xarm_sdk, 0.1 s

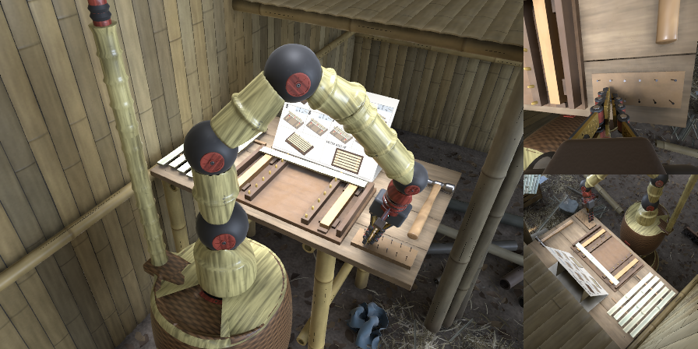R 361 -279 825, 10 25 -96, 0 -97 -25, 2. Base. Camera -522 -485 1713, 66 44 -61, 54 -84 -2
arm.set_servo_cartesian([361.5, -278.7, 825.0, -165.3, -5.7, -1.5])
arm.set_gripper_position(14)
base.move(0.0, 0.0, 0.0)

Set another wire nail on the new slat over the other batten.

arm.set_servo_cartesian([361.4, -279.0, 827.7, -165.4, -5.7, -1.5])
arm.set_gripper_position(0)
